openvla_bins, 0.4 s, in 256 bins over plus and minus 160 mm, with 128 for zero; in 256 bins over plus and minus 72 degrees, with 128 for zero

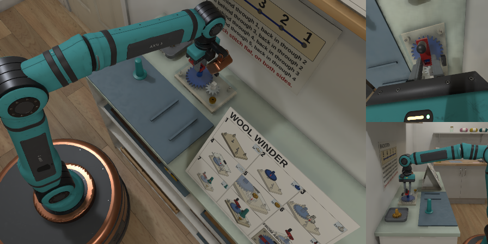R 63 -203 1120, -4 44 90, 75 -58 32, 23. Base. Camera 1001, 4 -44 -90

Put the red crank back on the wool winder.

128 131 134 128 128 129 29 128 128 128
